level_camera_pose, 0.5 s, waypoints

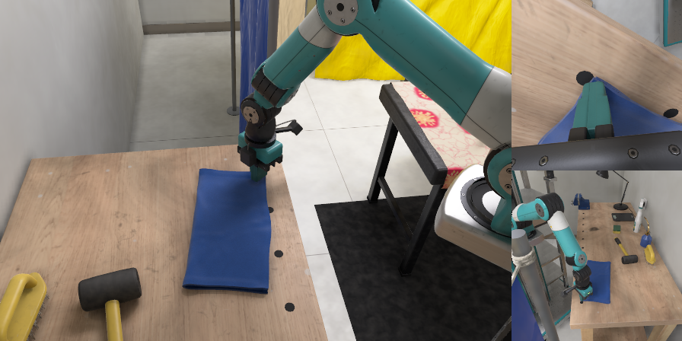R 20 705 753, 0 100 0, 71 0 -71, 0. Camera 944, 1 68 73, 100 -2 0
R505676438500600500571500429000

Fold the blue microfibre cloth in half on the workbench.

R508666437500600500571500429028
